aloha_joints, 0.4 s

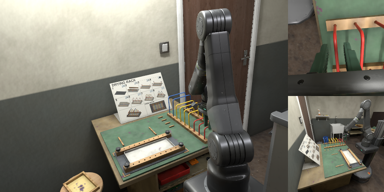R joints 20 30 110 0 40 70, 379 -186 106, 0 0 -100, 100 0 0, 26. Torso joints 459. Base. Camera -362 469 690, 86 -35 -37, -41 -91 -10
[0.350, 0.517, 1.927, -0.001, 0.696, 1.223, 0.24, 0.459, 0.000, 0.000, 0.000]

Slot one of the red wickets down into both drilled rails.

[0.351, 0.537, 1.929, -0.001, 0.675, 1.221, 0.00, 0.459, 0.000, 0.000, 0.000]
